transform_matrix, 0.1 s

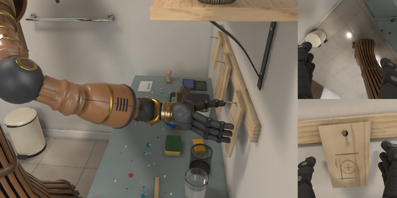R 486 -769 337, 71 -71 -4, -71 -71 0, 126, tips 0 -73 145, 23 71 146, 0 71 147, -23 71 146. L 435 370 518, 0 0 -100, 0 -100 0, 126, tips 0 76 145, 23 -74 147, 0 -74 147, -23 -74 147. Camera -31 -1119 777, 50 68 -53, 79 -61 -3
right matrix: 0.030 -0.707 0.706 0.486 -0.030 -0.707 -0.707 -0.769 0.999 0.000 -0.043 0.337; gripper: 0.126; thumb: 0.000 -0.073 0.145; index: 0.023 0.071 0.146; middle: 0.000 0.071 0.147; ring: -0.023 0.071 0.146
left matrix: 1.000 0.000 -0.001 0.435 0.000 -1.000 0.000 0.370 -0.001 0.000 -1.000 0.518; gripper: 0.126; thumb: 0.000 0.076 0.145; index: 0.023 -0.074 0.147; middle: 0.000 -0.074 0.147; ring: -0.023 -0.074 0.147

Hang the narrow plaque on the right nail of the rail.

right matrix: -0.004 -0.707 0.707 0.461 -0.002 -0.707 -0.707 -0.744 1.000 -0.004 0.001 0.339; thumb: 0.000 -0.073 0.144
left matrix: 1.000 0.000 0.000 0.435 0.000 -1.000 0.001 0.370 0.000 -0.001 -1.000 0.518
